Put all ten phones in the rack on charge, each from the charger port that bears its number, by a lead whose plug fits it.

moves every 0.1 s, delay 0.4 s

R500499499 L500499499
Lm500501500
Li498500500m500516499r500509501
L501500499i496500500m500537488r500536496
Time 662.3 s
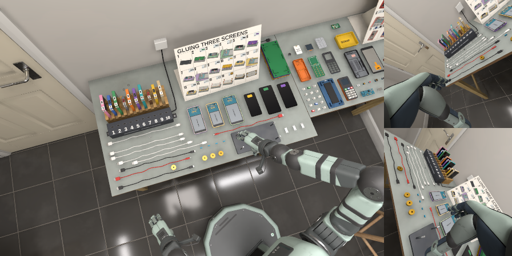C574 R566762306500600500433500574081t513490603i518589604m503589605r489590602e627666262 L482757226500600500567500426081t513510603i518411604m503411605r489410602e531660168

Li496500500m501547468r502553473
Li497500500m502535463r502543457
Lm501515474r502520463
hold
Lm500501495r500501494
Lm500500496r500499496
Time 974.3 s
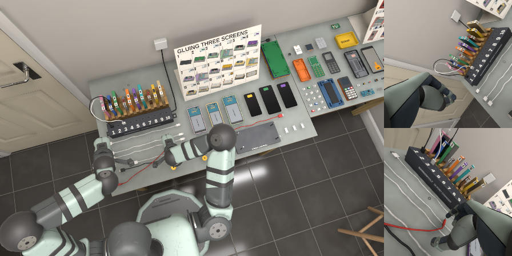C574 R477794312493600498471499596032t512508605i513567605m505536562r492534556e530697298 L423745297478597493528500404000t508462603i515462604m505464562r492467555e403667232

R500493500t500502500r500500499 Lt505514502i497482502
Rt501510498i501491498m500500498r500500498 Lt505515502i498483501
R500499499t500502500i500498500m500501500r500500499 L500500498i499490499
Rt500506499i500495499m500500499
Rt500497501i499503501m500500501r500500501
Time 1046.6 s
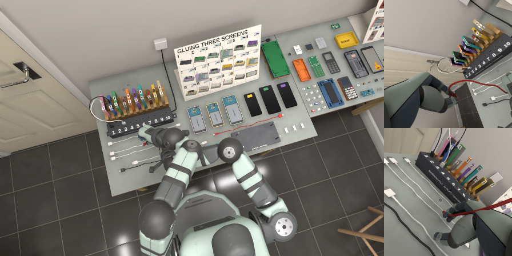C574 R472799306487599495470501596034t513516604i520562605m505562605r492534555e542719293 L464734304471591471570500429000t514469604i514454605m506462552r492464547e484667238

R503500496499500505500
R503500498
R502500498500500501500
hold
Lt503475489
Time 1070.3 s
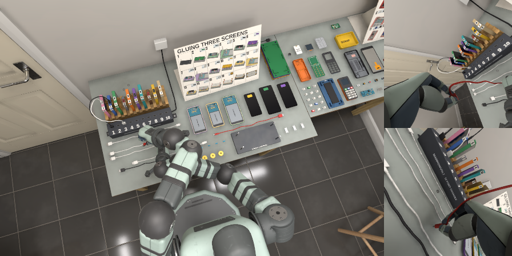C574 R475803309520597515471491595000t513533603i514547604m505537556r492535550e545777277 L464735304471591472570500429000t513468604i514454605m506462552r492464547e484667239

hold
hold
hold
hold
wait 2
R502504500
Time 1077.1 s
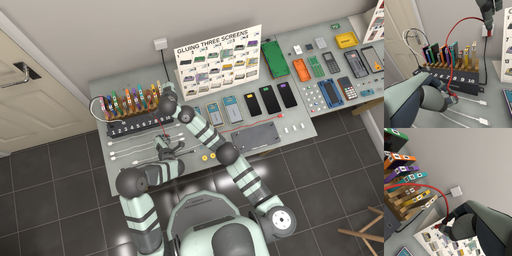C574 R484756361521597514471492595000t513533603i514547604m505537556r492535550e542741293 L478785320529579554588500452000t514468604i514454605m506462552r492464547e462692262

B512538500
B515548500
L496500498 B517556501
B519561501
B519561500
B518559500
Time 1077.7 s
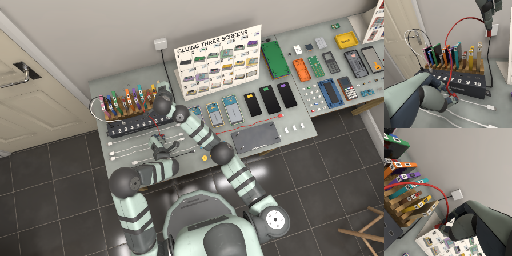C574 R472756361521597514471492595000t513533603i514547604m505537556r492535550e526741293 L467785321529579554588500452000t514468604i514454605m506462552r492464547e446692262

B517554500
B514545500
B511534500
B507522500
hold
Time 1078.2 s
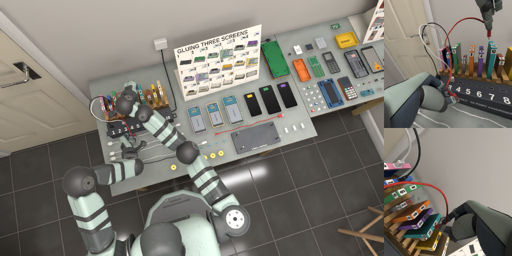C574 R439756361521597514471492595000t513533603i514547604m505537556r492535550e495741294 L434786321529579554588500452000t514468604i514454605m506462552r492464547e415692262

hold
hold
hold
hold
hold
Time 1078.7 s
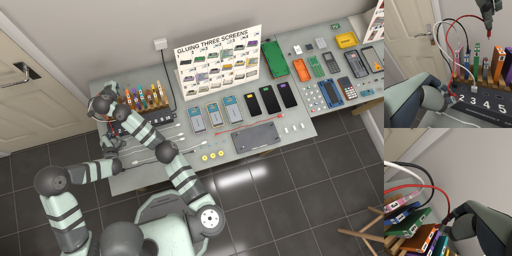C574 R425756361522597515471492595000t513533603i514547604m505537556r492535550e484742294 L420785321530579554588500452000t514468604i514454605m506462552r492464547e405692263

hold
hold
hold
hold
Re500490501
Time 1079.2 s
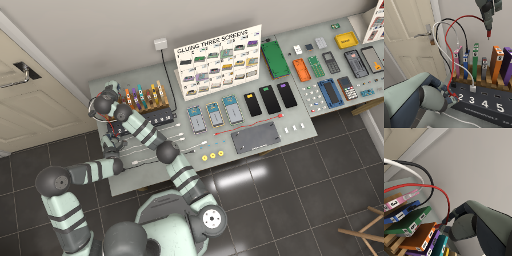C574 R426756361521597514471492595000t513533603i514547604m505537556r492535550e484741294 L421785321529579554588500452000t514468604i514454605m506462552r492464547e404692263

Re500484502
Re499480502
Re498479501
Re497476499
Re496474498
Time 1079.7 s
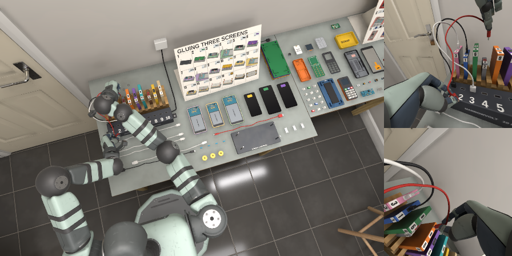C574 R426756361521597515471492595000t513533603i514547604m505537556r492535550e484740294 L421785321529579554588500452000t514468604i514454605m506462552r492464547e404692263

Re494473495
R501499498e492473493
Re490475490
Re488476488
Re486479485
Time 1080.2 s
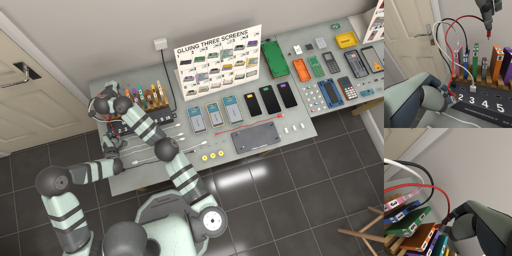C574 R426756361521597515471492595000t513533603i514547604m505537556r492535550e483727294 L421785321529579554588500452000t514468604i514454605m506462552r492464547e404692263

R502499499500499501500
R502501499500498501500
R503503500499496502500
R503504500499494503500
R503505501499492504500
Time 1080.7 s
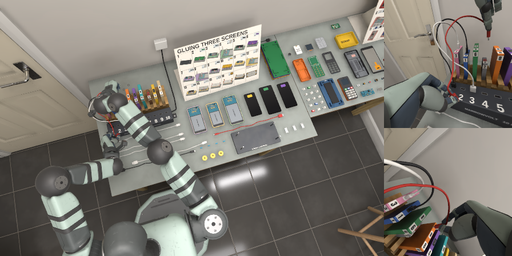C574 R426756361521597514471492595000t513533603i514547604m505537556r492535550e478717289 L421785321529579554588500452000t514468604i514454605m506462552r492464547e404692263

R503507500499492504500
R503509500499493504500
R502511499499493503500
R501513499499495502500
R501514498
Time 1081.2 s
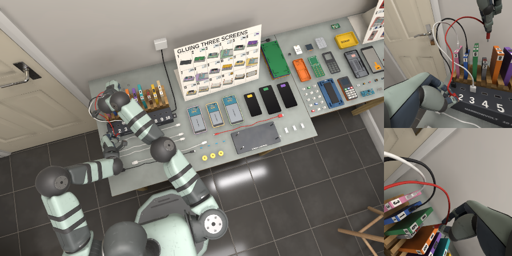C574 R426758362516598515463492593000t513533603i514547604m505537556r492535550e483719293 L421785321529579554588500452000t514468604i514454605m506462552r492464547e404692263

R501515497
R501514497
R501512498 Lt503475487
R501509499
R501505499
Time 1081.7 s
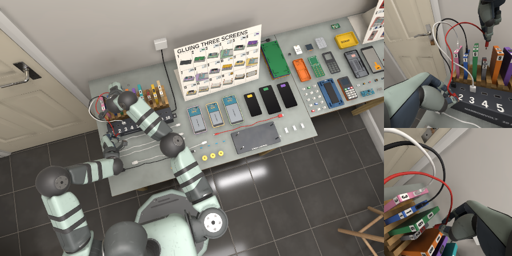C574 R426764362511598514455492589000t513533603i514547604m505537556r492535550e489726298 L421785321529579554588500452000t514468604i514454605m506462552r492464547e404692263

hold
R501500498 Lt504477489
hold
hold
hold
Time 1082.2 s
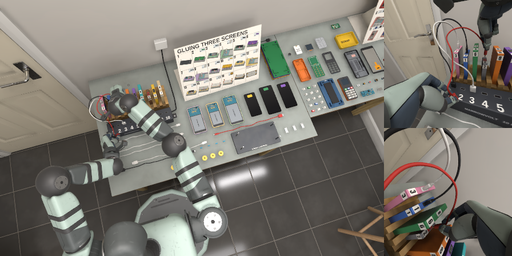C574 R426770362511598514455492589000t513533603i514547604m505537556r492535550e490729299 L421785321529579554588500452000t513467604i514453605m506462552r492464547e404692263

hold
R500500499
R500501498501500500500
R501502498501500499500
R502502498
R501501498501501499500
R500501497
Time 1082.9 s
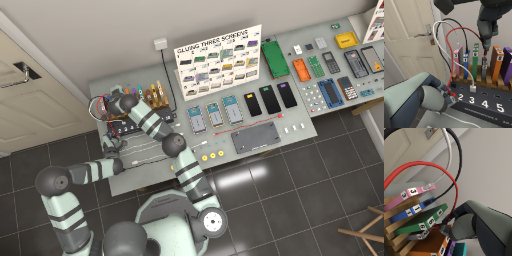C574 R426771362511598515455491589000t513533603i514547604m505537556r492535550e490730299 L421785321529579554588500452000t513467604i514453605m506462552r492464547e404692263

R500502497501500499500
R501501498501500499500
R501500498
hold
hold
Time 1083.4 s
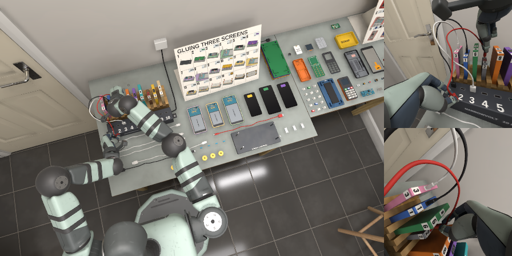C574 R426772362512598516456491589000t513533603i514547604m505537556r492535550e490730298 L421785321529579554588500452000t513467604i514453605m506462552r492464547e404692263

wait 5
R502500499
R503500499
hold
hold
hold
hold
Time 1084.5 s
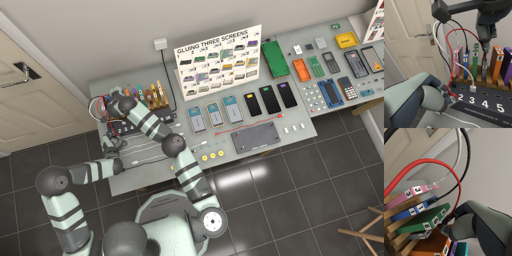C574 R426772362513598517456491589000t513533603i514547604m505537556r492535550e490731298 L421785321529579554588500452000t513467604i514453605m506462552r492464547e404692263

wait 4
R501500498
hold
R501501499
R501501499
hold
R501501498i500496499
hold
R502501499
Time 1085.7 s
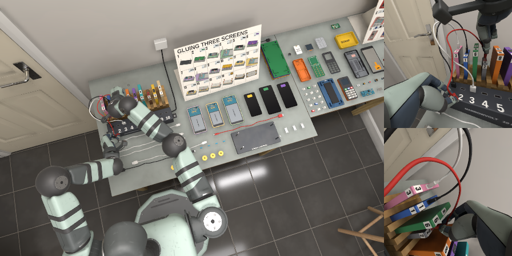C574 R426773362513598517456491589000t513533603i514547604m505537556r492535550e490731299 L421785321529579554588500452000t513467604i514453605m506462552r492464547e404692263

R502502499
R501502499
R501499499
hold
hold
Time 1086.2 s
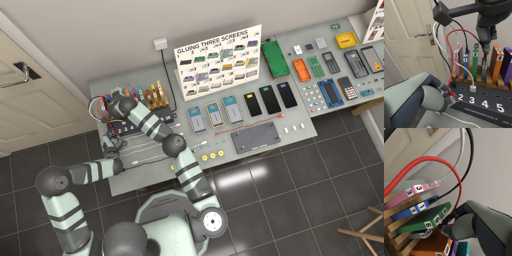C574 R426773362513598517456491589000t513533603i514547605m505537556r492535550e491731299 L421785321529579554588500452000t513467604i514453605m506462552r492464547e404692263

hold
hold
R501499498
hold
R500500498 Li504523488
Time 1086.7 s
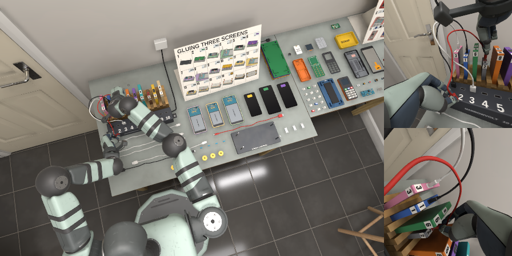C574 R426774362513598517455491589000t513533603i514547605m505537556r492535550e491731299 L421785321529579554588500452000t513467604i514453605m506462552r492464547e404692263

R500501498
R500501498
hold
R501501499
R501501499
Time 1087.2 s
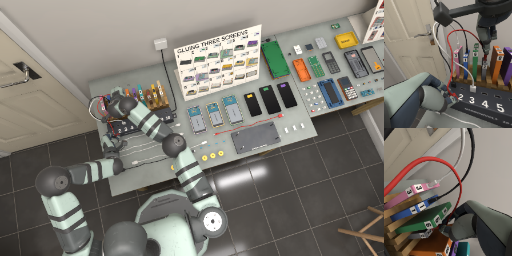C574 R426774362513598517456491589000t513533603i514547605m505537556r492535550e490731299 L421785321529579554588500452000t513467604i514453605m506462552r492464547e404692263

hold
hold
hold
hold
R502502499t501504499r500500499
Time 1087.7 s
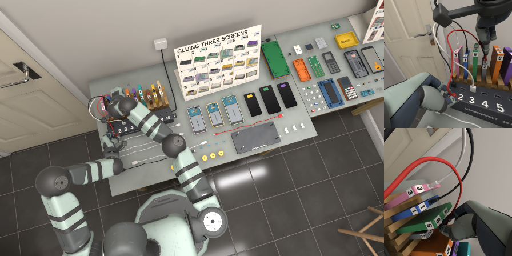C574 R426774362513598517455491589000t513533603i514547605m505537556r492535550e490731298 L421785321529579554588500452000t513467604i514453605m506462552r492464547e404692263

Rm500500499
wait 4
R501502498
R502503498
hold
R502503499
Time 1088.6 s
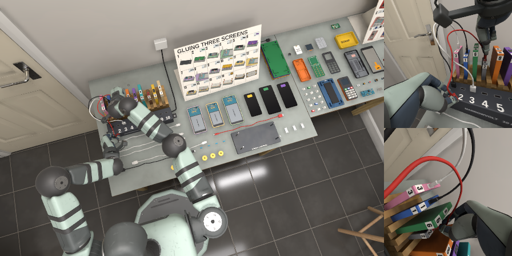C574 R426774362513598517455490589000t513533603i514547605m506537555r492535549e490731299 L421785321529579554588500452000t513467604i514453605m506462552r492464547e404692263

hold
hold
hold
R502503499
hold
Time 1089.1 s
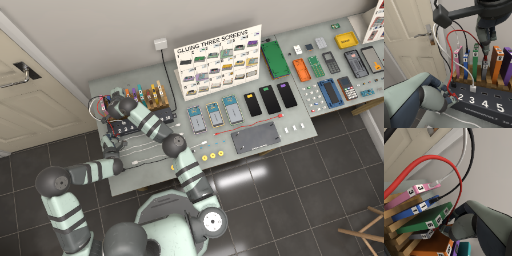C574 R426774362513598517456490589000t513533603i514547605m506537555r492535549e491732299 L421785321529579554588500452000t513467604i514453605m506462552r492464547e404692263

hold
hold
hold
hold
hold
R501504499
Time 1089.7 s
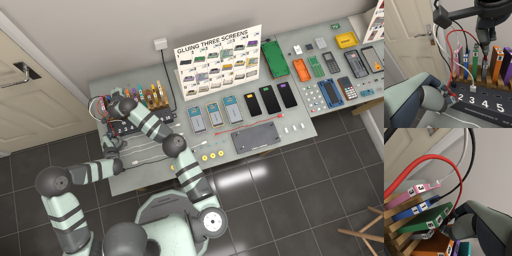C574 R426774362513598517455490589000t513533603i514547605m506537555r492535549e491732299 L421785321529579554588500452000t513467604i514453605m506462552r492464547e404692263

hold
hold
R502504499
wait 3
R503504500
hold
R503505500
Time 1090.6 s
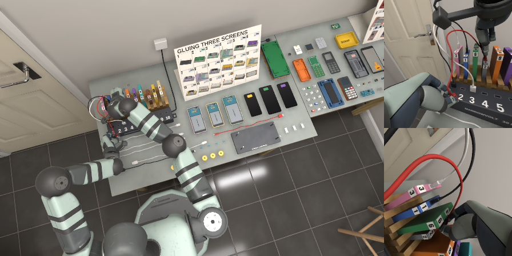C574 R426774362513598517456490589000t513533603i514547605m506537555r492535549e490732299 L421785321529579554588500452000t513467604i514453605m506462552r492464547e404692263

R503505499
R504505499
Lt503478490
R503505500
hold
hold
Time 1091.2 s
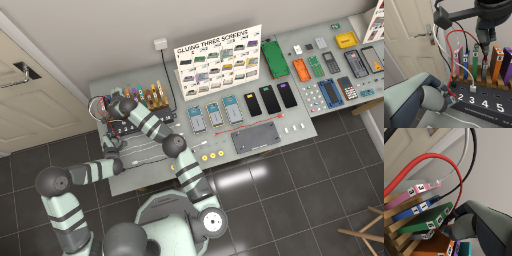C574 R426774362513598517455490589000t512533603i514547605m506537555r492535549e491732299 L421785321529579554588500452000t513467604i514453605m506462552r492464547e404692263

hold
R503506500t501504499i501495499r500501499
hold
hold
R503506499m500501499
hold
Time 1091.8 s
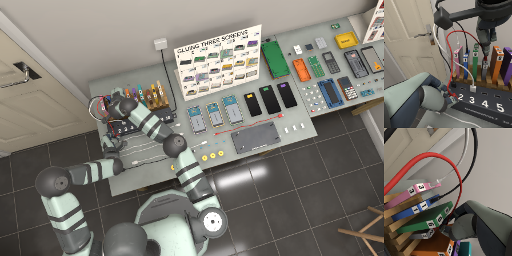C574 R426775362513598517455490589000t512533603i514547605m506537555r492535549e491732299 L421785321529579554588500452000t513467604i514453605m506462552r492464547e404692263

Rt502502500i500496499
Ri500497499m500499501r500500501
Rt502501500m500499502r500499501
Ri500499499r500499502
Rt501500500m500500502r500499502
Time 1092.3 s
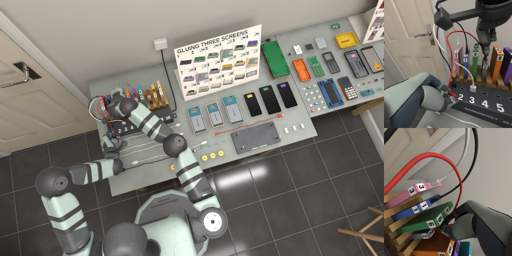C574 R426775362512598517455490589000t512534603i514547605m506538554r492536548e491732299 L421785321529579554588500452000t513467604i514453605m506462552r492464547e404692263

Rt501499500i500499500m500500503r500499502
Rt501502499i500496499m500500502
R503505500t502504499i501494499m500500499r500501500
Ri501494498r500501499
Ri501495498m500500498r500501498
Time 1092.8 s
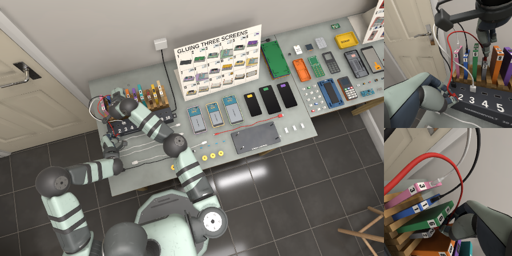C574 R426775362513598517455490589000t512533604i513548605m506537557r492535550e491733299 L421785321529579554588500452000t513467604i514453605m506462552r492464547e404692263

R502504499t501504499m500500498
Ri501497499
Ri501496499
Rt501505499r500500499
Ri500495498
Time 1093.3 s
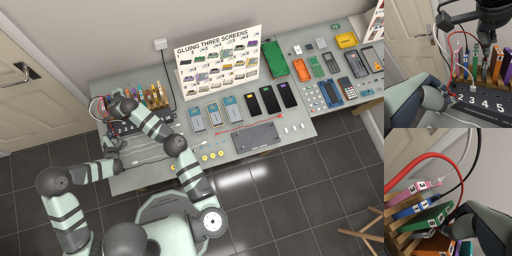C574 R426776362513598517455490589000t513533604i514547605m506537556r492535550e491733299 L421785321529579554588500452000t513467604i514453605m506462552r492464547e404692263

hold
Rt501503499i501496499
R503501499t500501500i500499500
R503500499t500499500i500501500
hold
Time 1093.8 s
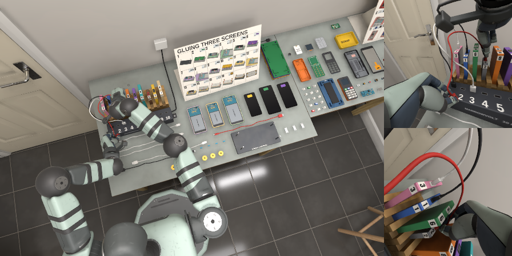C574 R426776362513598517455490589000t513533604i513548605m506537555r492535548e491733299 L421785321529579554588500452000t513467604i514453605m506462552r492464547e404692263

Rt500498500i500501500
Ri500501500
Rt500496500i500504500
Rt501491500i500508500m500500502r500499503
Rt500492500i499509500r500499505
Ri499504500m500498504
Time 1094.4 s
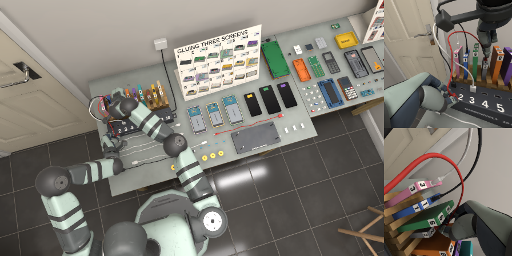C574 R427776362513598517455491589000t512531604i513550605m506537555r492535548e491733299 L421785321529579554588500452000t513467604i514453605m506462552r492464547e404692263

Rm500500505r500500504
Rm500500505
Ri500499500m500500502
Rm499500502
hold
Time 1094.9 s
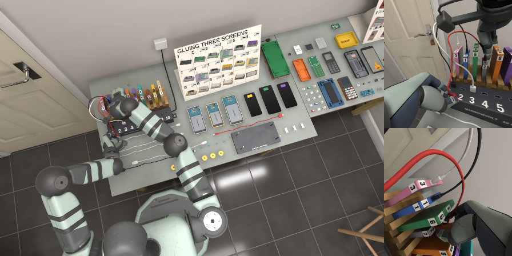C574 R427776362513598517456491589011t512523604i513558605m506536558r492534553e492733299 L421785321529579554588500452000t513467604i514453605m506462552r492464547e404692263

Rm500501501
hold
R501498498
R501495498
R502490499t500499500
R503483499
R503478498i500501500
R502475499
R503476499
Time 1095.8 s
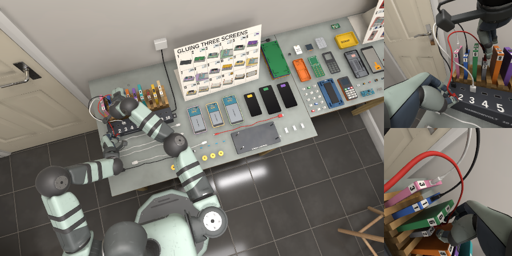C574 R427775362513598517456491589012t512522604i513557605m506537562r492534555e492732299 L421785321529579554588500452000t513467604i514453605m506462552r492464547e404692263

R506479498498497501500
R510484495496494503500
R518487491495493504500
R524489488495492504500
R527491485495492504500
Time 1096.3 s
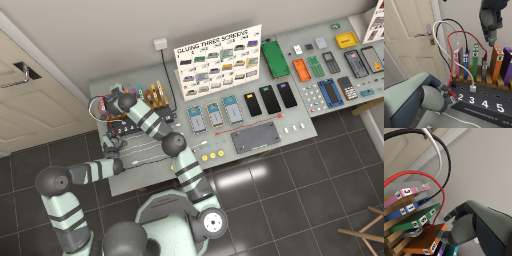C574 R428764362513598517455491589013t512522604i513558605m506537563r492534555e491724299 L421785321529579554588500452000t513467604i514453605m506462552r492464547e404692263

R527494482494492504500e536502510
R524497481494493504500e534499508
R522501481495493503500e533500506
R522505481495493503500e534503504
R522507480495494503500e534502503
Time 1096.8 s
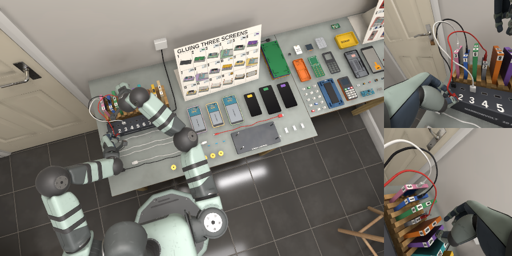C574 R436758358505599510445494583013t512522604i513558605m506537563r492534555e503726303 L421785321529579554588500452000t513467604i514453605m506462552r492464547e404692263

R521510479496495503500e535503501
R519512479496494503500e534502499
R517514480495494503500e531503498
R515515483495494503500e527505497
R511515487496494503500e524504496
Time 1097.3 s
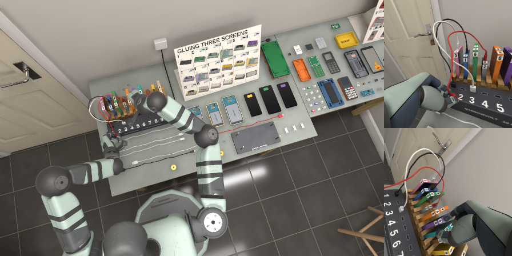C574 R448759349498600502436498576013t512522604i513558605m506537563r492534555e522727307 L421785321529579554588500452000t513467604i514453605m506462552r492464547e404692263

R508518491496494503500
R504518496496495503500
R501520498497495502500
R498522500497496502500
R497521501498497502500
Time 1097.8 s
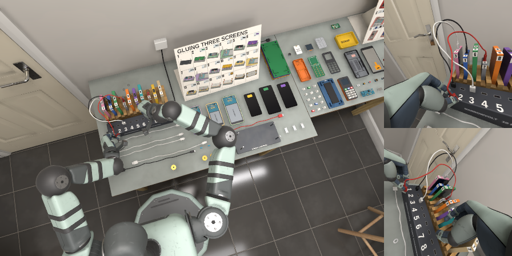C574 R457768339493600493427499569013t512522604i513558605m506537563r492534555e540729305 L421785321529579554588500452000t513467604i514453605m506462552r492464547e404692263

R497517502498497502500
R498512501
hold
R499501499
hold
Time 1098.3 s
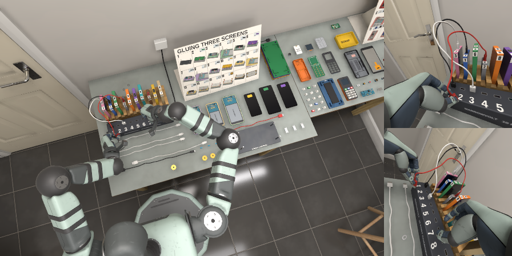C574 R457778339490599488423500564013t512522604i513558605m506537563r492534555e541734305 L421785321529579554588500452000t513467604i514453605m506462552r492464547e404692263

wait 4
R499499498
hold
hold
R499500499
L500499499500502501500
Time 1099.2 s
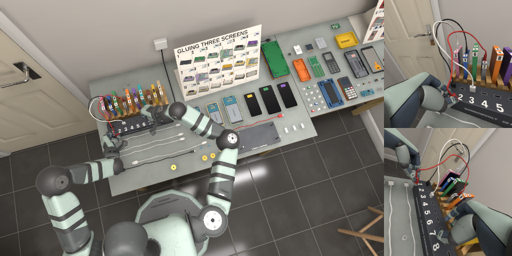C574 R456781340489598486422500562013t512522604i513558605m506537563r492534555e541736305 L421785321529579554588500452000t513467604i514453605m506462552r492464547e404692263

L499499500499504501500
L499500501498507502500
L499500502498509503500
L500500503498510503500
L500501504497511503500
L499501504497512503500
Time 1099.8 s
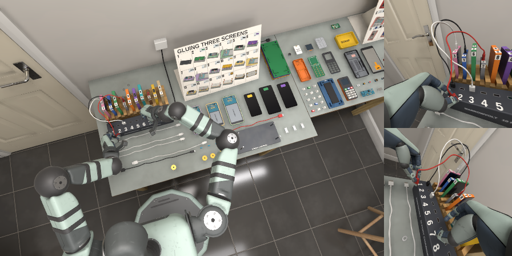C574 R456781340489598486422500562013t512522604i513558605m506537563r492534555e541736305 L421785321531580551585501448000t513467604i514453605m506462552r492464547e402692262

L499501504497513504500
L500501504497513504500
L500501503497512504500
L500500503498512503500
L499500504497512503500
